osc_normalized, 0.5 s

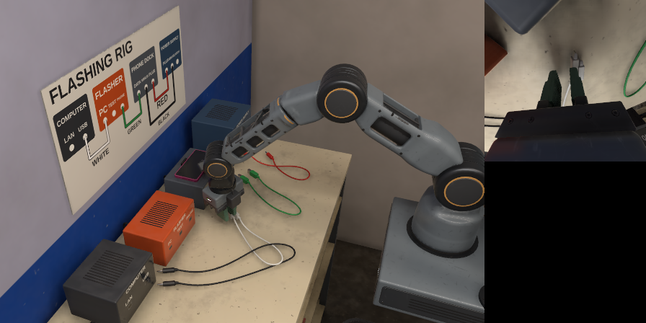R 588 38 35, -2 -17 -99, -42 -90 16, 18. Base. Camera 207 939 871, 29 -77 -57, -94 -35 0

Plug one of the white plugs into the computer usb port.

[-0.037, 0.047, 0.002, 0.143, -0.012, -0.111, -0.33, 0.000, 0.000, 0.000]
